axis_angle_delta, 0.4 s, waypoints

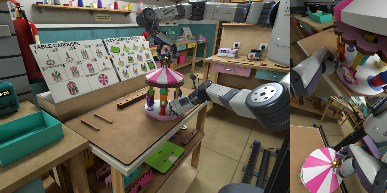R 530 -249 298, 0 1 -100, -100 0 0, 35, tips 15 22 124, 24 72 125, 6 72 125, -10 41 66, -22 39 59. L 502 -163 50, 20 -55 -81, -94 -34 -1, 0, tips 9 -51 121, 19 -44 123, 6 -46 63, -10 -43 56, -22 -42 51. Base. Camera 658 624 471, -2 -92 -39, -100 2 0

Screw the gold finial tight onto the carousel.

right position: 0.1 -0.1 0.0; rotation: -0.15 0.00 0.99 1.5; gripper: 3.0; thumb: 0.0 0.3 0.0; index: -0.1 -0.4 0.0; middle: 0.0 -0.4 0.0; ring: 0.0 0.0 0.0; little: 0.0 0.0 0.0
left position: 0.0 0.1 -0.6; rotation: 0.64 0.73 0.24 0.5; thumb: 0.7 -0.7 -0.2; index: 0.1 0.8 -0.4; middle: 0.0 0.1 0.0; ring: 0.0 0.0 0.0; little: 0.0 0.0 0.0
